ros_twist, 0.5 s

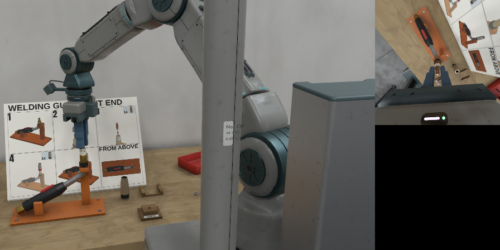R 546 327 1005, -1 0 -100, 91 -42 -1, 15. Base. Camera -571 330 1373, 93 -25 -28, -26 -97 1

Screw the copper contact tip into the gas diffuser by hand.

twist: {linear: {x: -0.001, y: 0.000, z: 0.000}, angular: {x: 0.00, y: -0.02, z: 2.24}}
gripper: {position: 0.015}
cmd_vel: {linear: {x: 0.000, y: 0.000}, angular: {z: 0.000}}
